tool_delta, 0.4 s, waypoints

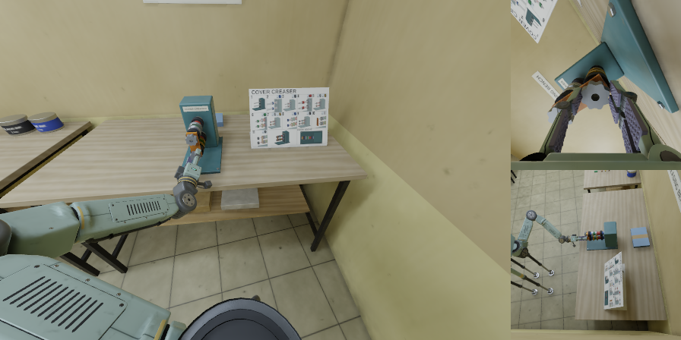R -248 413 573, -9 -1 100, -58 82 -4, 45. Base. Head -12 40. Camera 508, 0 64 76, 100 0 0

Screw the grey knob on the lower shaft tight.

R501500499500500500519 B499500500
